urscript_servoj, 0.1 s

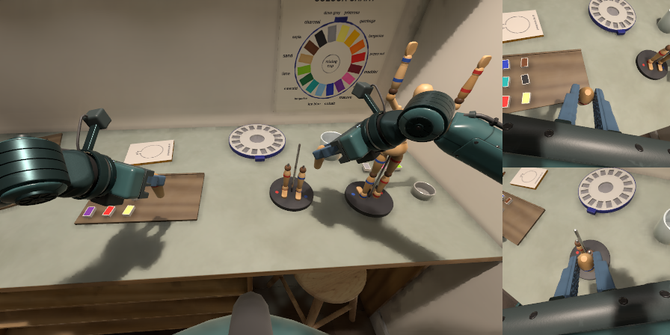R joints 62 56 -56 112 73 -60 9, 529 -167 189, 52 47 -71, 67 -74 0, 21. L joints 62 69 -61 139 51 -68 51, 440 199 188, 67 -24 -71, -33 -94 0, 21. Torso joints 368. Base. Head 0 41. Camera 113 0 504, 75 0 -66, 0 -100 0
servoj([1.0792, 0.9797, -0.9806, 1.9622, 1.2695, -1.0547, 0.1524]) # right
rq_move(205) # right
servoj([1.0771, 1.2086, -1.0704, 2.4239, 0.8892, -1.1927, 0.8957]) # left
rq_move(206) # left
set_torso([0.368])
set_base([0.000, 0.000, 0.0000])
set_head([-0.0017, 0.7196])

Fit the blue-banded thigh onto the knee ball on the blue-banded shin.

servoj([1.0839, 0.9300, -0.9908, 1.8858, 1.2976, -1.0442, 0.0659]) # right
rq_move(255) # right
rq_move(254) # left
